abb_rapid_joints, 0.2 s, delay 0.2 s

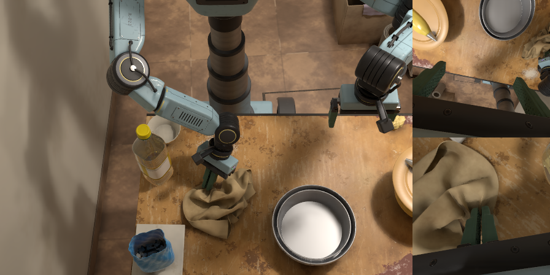R joints 74 4 -116 76 -130 76 -54, 492 -46 17, 43 -29 -86, -57 -82 -1, 5. L joints 94 48 -68 84 90 -115 37, 488 318 390, 0 0 -100, 0 -100 0, 110. Torso joints 387. Camera 1078 71 1468, -45 -8 -89, -4 100 -7
T_ROB_R: MoveAbsJ [74.3,3.5,-116.4,76.5,-129.8,75.9,-54.5], vmax, fine, tool0;
T_ROB_R: g_MoveTo 4.6;
T_ROB_L: MoveAbsJ [93.8,47.6,-68.1,84.3,90.2,-114.9,37.2], vmax, fine, tool0;
T_ROB_L: g_MoveTo 110.0;
Set_torso [387.5];

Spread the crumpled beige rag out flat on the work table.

T_ROB_R: MoveAbsJ [76.1,4.0,-115.6,79.2,-128.3,77.6,-54.8], vmax, fine, tool0;
T_ROB_R: g_MoveTo 6.3;
T_ROB_L: MoveAbsJ [94.1,49.1,-69.5,85.9,92.0,-112.1,35.3], vmax, fine, tool0;
T_ROB_L: g_MoveTo 70.0;
